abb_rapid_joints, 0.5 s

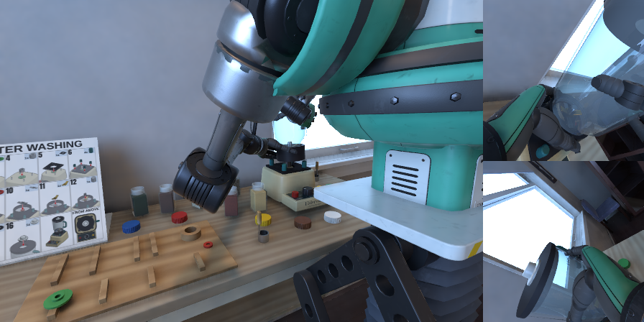R joints 115 9 -133 114 45 -115 -121, 507 -118 315, 100 -6 -3, -6 -99 -13, 96, tips -22 -15 111, 22 111 122, 4 112 122, -13 113 118, -31 107 101. L joints 33 15 -40 82 80 -39 30, 515 -111 170, -25 -91 -32, -97 24 8, 96, tips 15 10 124, 21 -105 124, 4 -104 125, -13 -102 122, -27 -100 105. Torso joints 331. Base. Camera -214 372 343, 90 -37 -24, -38 -92 -3
T_ROB_R: MoveAbsJ [115.3,9.1,-132.5,114.1,45.0,-115.3,-121.2], vmax, fine, tool0;
T_ROB_R: g_MoveTo 96.0;
T_ROB_R: Set_thumb [-22.0,-14.6,110.5];
T_ROB_R: Set_index [22.0,111.0,121.8];
T_ROB_R: Set_middle [4.0,112.2,121.8];
T_ROB_R: Set_ring [-13.3,112.8,118.1];
T_ROB_R: Set_little [-30.8,107.2,100.5];
T_ROB_L: MoveAbsJ [33.1,15.0,-40.2,82.3,80.1,-39.2,29.5], vmax, fine, tool0;
T_ROB_L: g_MoveTo 96.0;
T_ROB_L: Set_thumb [14.7,9.5,123.7];
T_ROB_L: Set_index [21.1,-105.3,124.1];
T_ROB_L: Set_middle [4.3,-103.6,125.4];
T_ROB_L: Set_ring [-12.7,-102.0,122.1];
T_ROB_L: Set_little [-27.0,-99.5,104.7];
Set_torso [331.4];
Set_base [0.0,0.0,0.0];

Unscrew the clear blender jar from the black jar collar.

T_ROB_R: MoveAbsJ [116.5,6.7,-134.4,114.4,46.7,-115.4,-114.7], vmax, fine, tool0;
T_ROB_R: Set_thumb [-19.3,12.7,115.5];
T_ROB_R: Set_index [21.2,106.6,124.2];
T_ROB_R: Set_middle [4.4,100.5,123.5];
T_ROB_R: Set_ring [-12.8,99.2,121.6];
T_ROB_R: Set_little [-31.0,96.9,106.0];
T_ROB_L: MoveAbsJ [33.8,15.7,-40.4,82.7,78.7,-38.7,27.8], vmax, fine, tool0;
T_ROB_L: g_MoveTo 83.9;
T_ROB_L: Set_thumb [16.8,-45.8,122.6];
T_ROB_L: Set_index [20.2,-72.4,128.8];
T_ROB_L: Set_middle [4.4,-85.7,125.9];
T_ROB_L: Set_ring [-12.4,-95.0,123.1];
T_ROB_L: Set_little [-27.9,-98.6,105.2];
